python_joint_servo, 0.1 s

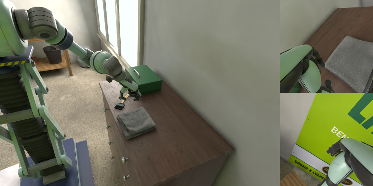R joints 125 7 -82 98 88 -98 90, 445 87 506, 0 0 -100, 100 0 0, 96, tips 15 -12 123, 21 106 124, 4 106 125, -13 107 122. L joints -40 25 45 134 20 -90 55, 220 542 83, -2 -10 -99, -36 -93 10, 23, tips 17 -21 107, 16 -73 108, 6 -44 74, -10 -40 66. Torso joints 486. Camera 861 319 609, -75 33 -57, 39 92 2
right.servo_j([2.173, 0.122, -1.437, 1.703, 1.531, -1.707, 1.575])
right.gripper.move(0.096)
right.move_thumb(0.015, -0.012, 0.123)
right.move_index(0.021, 0.106, 0.124)
right.move_middle(0.004, 0.106, 0.125)
right.move_ring(-0.013, 0.107, 0.122)
left.servo_j([-0.704, 0.440, 0.782, 2.337, 0.357, -1.563, 0.963])
left.gripper.move(0.023)
left.move_thumb(0.017, -0.021, 0.107)
left.move_index(0.016, -0.073, 0.108)
left.move_middle(0.006, -0.044, 0.074)
left.move_ring(-0.010, -0.040, 0.066)
torso.move(0.486)

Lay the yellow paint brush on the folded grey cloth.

left.servo_j([-0.858, 0.367, 0.873, 2.389, 0.443, -1.395, 0.819])
left.gripper.move(0.022)
left.move_thumb(0.017, -0.019, 0.107)
left.move_index(0.017, -0.072, 0.107)
left.move_middle(0.006, -0.043, 0.074)
left.move_ring(-0.009, -0.040, 0.066)
